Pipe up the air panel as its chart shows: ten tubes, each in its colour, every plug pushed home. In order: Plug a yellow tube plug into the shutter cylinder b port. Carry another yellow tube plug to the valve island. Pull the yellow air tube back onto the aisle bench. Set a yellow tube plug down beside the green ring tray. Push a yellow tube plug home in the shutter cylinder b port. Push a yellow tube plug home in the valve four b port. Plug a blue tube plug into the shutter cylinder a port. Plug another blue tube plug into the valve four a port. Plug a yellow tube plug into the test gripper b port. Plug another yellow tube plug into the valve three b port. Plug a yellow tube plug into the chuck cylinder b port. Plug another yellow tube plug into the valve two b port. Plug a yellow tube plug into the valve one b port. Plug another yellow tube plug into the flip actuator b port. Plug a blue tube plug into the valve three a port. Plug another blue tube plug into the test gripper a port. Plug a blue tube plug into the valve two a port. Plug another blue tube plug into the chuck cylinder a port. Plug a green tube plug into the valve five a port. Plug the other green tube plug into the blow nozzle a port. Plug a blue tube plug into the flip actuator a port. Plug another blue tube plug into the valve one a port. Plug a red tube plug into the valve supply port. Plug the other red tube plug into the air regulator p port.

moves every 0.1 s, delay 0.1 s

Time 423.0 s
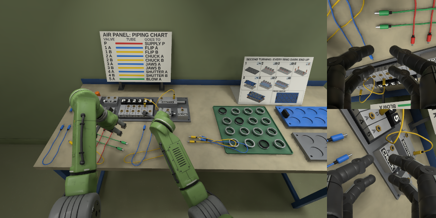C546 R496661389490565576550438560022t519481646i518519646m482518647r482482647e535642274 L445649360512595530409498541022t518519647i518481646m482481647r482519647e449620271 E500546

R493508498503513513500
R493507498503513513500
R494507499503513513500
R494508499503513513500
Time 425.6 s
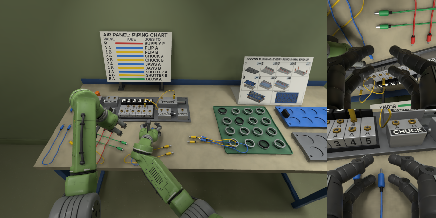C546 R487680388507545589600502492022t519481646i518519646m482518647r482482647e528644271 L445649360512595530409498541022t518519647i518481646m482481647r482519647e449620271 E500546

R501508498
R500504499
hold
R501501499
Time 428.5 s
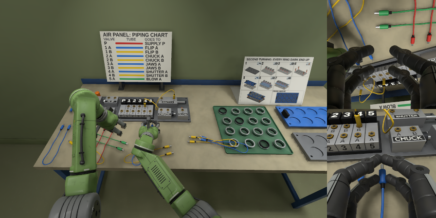C546 R486672388502546589600501497000t519494646i518506646m482513647r482490647e530644270 L445649360512595530409498541022t518519647i518481646m482481647r482519647e449620271 E500546

R506468500501486500500
R506468501501484500500
R506469501501483500500e511502501
R506470501501482500500
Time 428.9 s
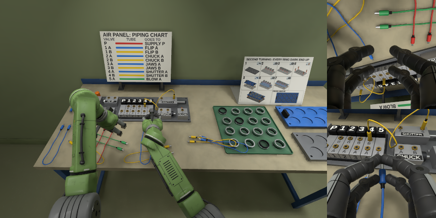C546 R487659388485546588599501516000t519494646i518506646m482513647r482490647e535645268 L445649360512595530409498541022t518519647i518481646m482481647r482519647e449620271 E500546

R507470501501482501500
R507470501501483501500
R507471500501483501500
R507472499502482501500
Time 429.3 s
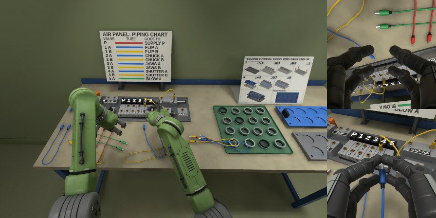C546 R489646389464545582592502540000t519494646i518506646m482513647r482490647e539644270 L445649360512595530409498541022t518519647i518481646m482481647r482519647e449619272 E500546

R507474499502482501500
R507477499503483502500
R507478500504483503500
R507480499504483504500
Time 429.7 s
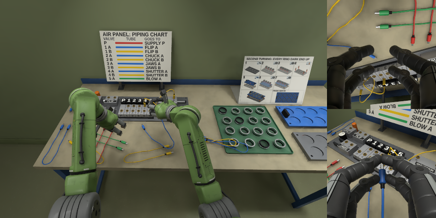C546 R490635388444541572579501561000t519494646i518506646m482513647r482490647e542642274 L445649360512595531409498541022t518519647i518481646m482481647r482519647e449619271 E500546

R507480499504483505500
R507480499504483506500
R507481500504484506500
R508480500504484507500
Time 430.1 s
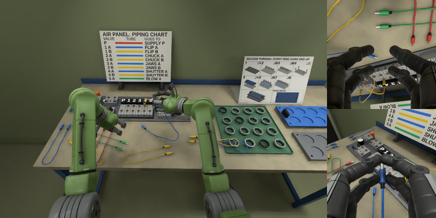C546 R492626388425533558562501579000t519494646i518506646m482512647r482490647e546639280 L445649360512595531409498541022t518519647i518481646m482481647r482519647e449619271 E500546

R508480499505485508500
R508478499505486509500
R507476498505486510500
R507473498505488511500
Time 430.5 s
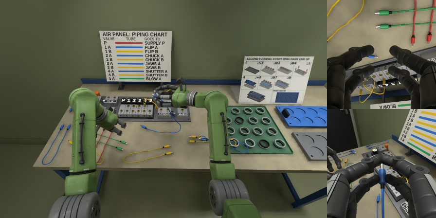C546 R495618387412521542543501590000t519494646i518506646m482512647r482490647e551635287 L445649360512595530409498541022t518519647i518481646m482481647r482519647e449619271 E500546

R507472498505491513500 Lt500502500i500498500m500498500r500502500
R507471498505494514500 L503501500500501500500
R506471498506496515500 L506504502500502499500r500501500
R505473498507497516500 L509506504501502499500
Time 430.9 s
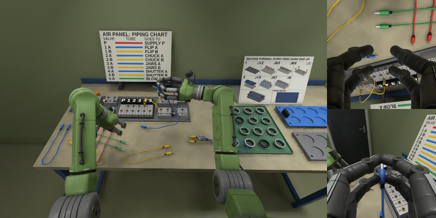C546 R497605386405502531531500595000t519494646i518506646m482512647r482490647e554632293 L445649360512595530409498541025t518521647i518480647m482479647r482521647e449620271 E500546

R505474498507497517500 L511508506501503499500
R504475498507497517500 L513509507501504500500
R504478499506498516500 L513509507501504500500
R503479498506499516500 L512509507501503500500
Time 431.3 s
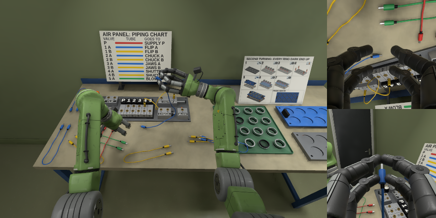C546 R500594386406477525527498596000t519494646i518506646m482512647r482490647e554632294 L450652363514594530411499545026t518521647i518479647m482479647r482521647e449621273 E500546

R503479498507499517500 L512509506501503499500
R502480498507500517500 L512507505501503499500
R502481498506500517500 L512508505501503499500
R501482498506500516500 L512508506501503500500
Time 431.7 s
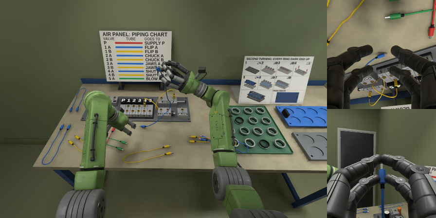C546 R501584385414453521526495596000t519494646i518506646m482512647r482490647e553632295 L455656366516594531413499549026t518521647i518479647m482479647r482521647e451622275 E500546

R501483499506500516500 L512508506501504500500
R501484499506501516500 L512508506501504500500
R501485498505501515500 L511507506501503499500
R501488498504501511500 L509505504501502499500
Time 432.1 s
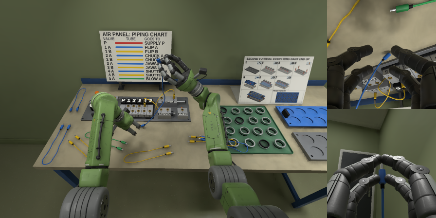C546 R502577385427433516528493596000t519494646i518506646m482512647r482490647e550632296 L460660369518594530416498554026t518521647i518479647m482479647r482521647e452623277 E500546

R500491498503501508500 L507504503
L504502501500501500500
hold
hold
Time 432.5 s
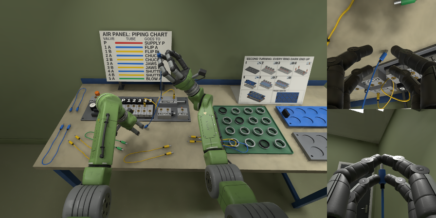C546 R503573385436425514530493595000t519494646i518506646m482512647r482490647e548632297 L463662371519593530417499556026t518521647i518479647m482479647r482521647e453624278 E500546

hold
hold
hold
R499498498 L499500499
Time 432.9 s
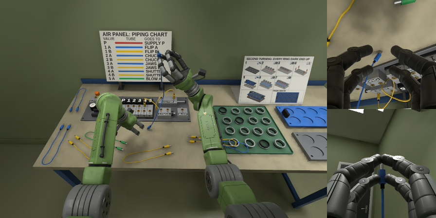C546 R503573385436425514530493595000t519494646i518506646m482512647r482490647e548632297 L463662371519593530417499556026t518521647i518479647m482479647r482521647e452624278 E500546

hold
L499499499
hold
hold
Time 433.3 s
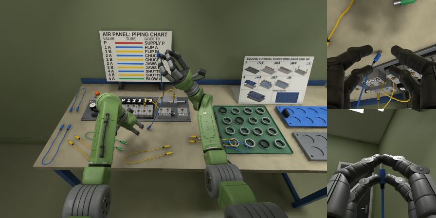C546 R503573385436425514530493595000t519494646i518506646m482512647r482490647e548632297 L463662371519593530417499556026t518521647i518479647m482479647r482521647e452624278 E500546

hold
R500501498499499497500t500504498i500493497m500489496r500511496
R501503499498499493500t500503498i500494497m500490496r500510496
R503506500496499489500t500503499i500496498m500491497r500509497
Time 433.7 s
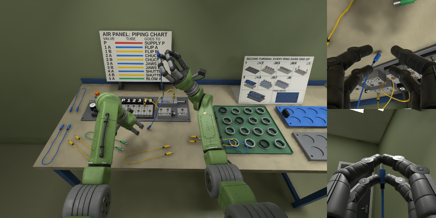C546 R503573385435426514530493595000t519494646i518506646m482512647r482490647e548632296 L463662371519593530417499556026t518521647i518479647m482479647r482521647e452624278 E500546

R504509501495499486500t500503499m500492497r500508497
R504512501494499484500t500502499i500497498r500507497
R505514501494499483500i500497499m500493497r500507498
R505517501493499482500t500502499
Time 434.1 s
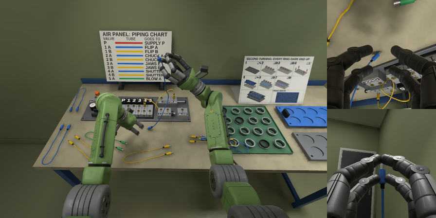C546 R503577386422440518527494596000t519494646i518507646m482512647r482490647e552631296 L463662371519593530417499556026t518521647i518479647m482479647r482521647e452624278 E500546

R505519502493500482500i500497499
R506521502493501482500r500507498
R506523501494500482500
R506525500494501483500i500497499
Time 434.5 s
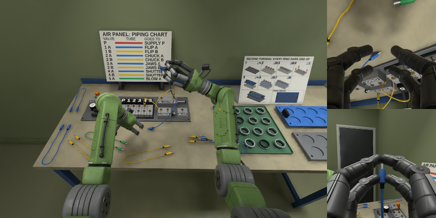C546 R505586387410464523526497597000t519494646i518507646m482512647r482490647e556630296 L463662371519593530417499556026t518521647i518479647m482479647r482521647e452624278 E500546

R506527500493501483500m500494498
R507529501493501482500
R507530501494502482500
R507532500494502482500
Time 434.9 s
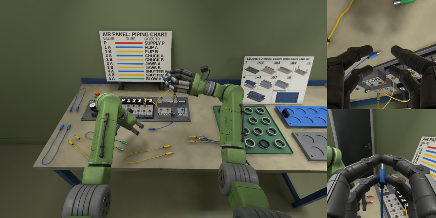C546 R507599388404489526526500596000t519494646i518507646m482513647r482490648e558629296 L462662371519593530417499556026t518521647i518479647m482479647r482521647e452624278 E500546

R508534500494503483500
R510536500494505483500
R511538499494506484500
R511539499495507485500
